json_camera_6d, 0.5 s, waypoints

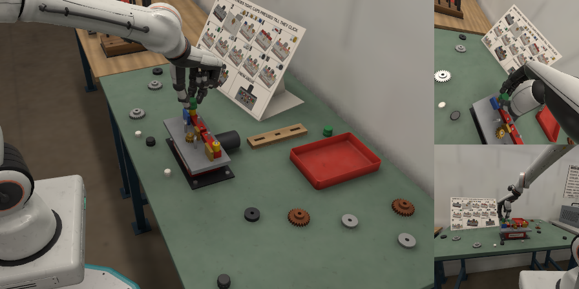R -69 -124 1120, -1 77 64, 52 -54 66, 16, tips 21 46 176, 34 82 178, 9 85 178, -14 59 80, -31 59 73. Base. Camera 755, 0 -77 -64
{"arm": {"position": [-0.069, -0.124, 1.120], "rotation": [-0.856, -0.337, 0.393, 0.517, -0.542, 0.663], "gripper": 0.016, "thumb": [0.021, 0.046, 0.176], "index": [0.034, 0.082, 0.178], "middle": [0.009, 0.085, 0.178], "ring": [-0.014, 0.059, 0.080], "little": [-0.031, 0.059, 0.073]}, "base": [0.000, 0.000, 0.000]}

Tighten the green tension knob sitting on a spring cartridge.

{"arm": {"position": [-0.069, -0.125, 1.118], "rotation": [-0.619, -0.499, 0.606, 0.785, -0.394, 0.478], "gripper": 0.002, "thumb": [0.022, 0.055, 0.173], "index": [0.033, 0.077, 0.176], "middle": [0.009, 0.077, 0.175], "ring": [-0.015, 0.061, 0.080], "little": [-0.030, 0.059, 0.073]}, "base": [0.000, 0.000, 0.000]}
